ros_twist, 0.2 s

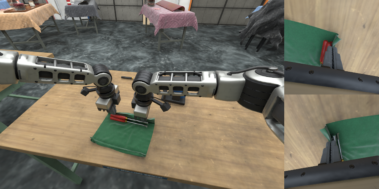R 442 10 890, 8 -2 -100, -98 20 -9, 2. L 473 153 891, 8 -2 -100, 98 -20 8, 2. Base. Camera 123 4 1326, 73 3 -68, 5 -100 0

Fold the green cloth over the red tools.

right_twist: {linear: {x: -0.019, y: 0.004, z: 0.005}, angular: {x: -0.01, y: 0.09, z: -0.01}}
right_gripper: {position: 0.017}
left_twist: {linear: {x: -0.020, y: 0.000, z: 0.005}, angular: {x: 0.04, y: 0.05, z: 0.00}}
left_gripper: {position: 0.017}
cmd_vel: {linear: {x: 0.000, y: 0.000}, angular: {z: 0.00}}
